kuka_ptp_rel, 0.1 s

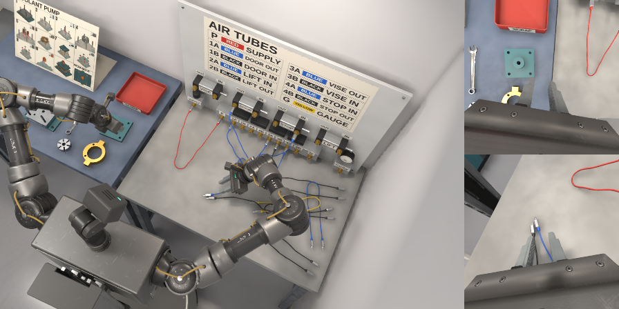R joints 107 42 -125 99 -42 41 -142, 485 -213 65, -29 55 -79, 88 47 0, 28. L joints 127 40 -110 127 -71 6 -15, 496 239 201, 34 -7 -94, -20 -98 0, 28. Torso joints 656. Base. Camera -132 -440 1692, 42 14 -90, 40 -92 5

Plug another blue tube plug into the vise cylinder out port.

R: PTP_REL {A1 -0.04, A2 -0.70, A3 -0.31, A4 -0.08, A5 -0.16, A6 0.43, A7 -1.39}
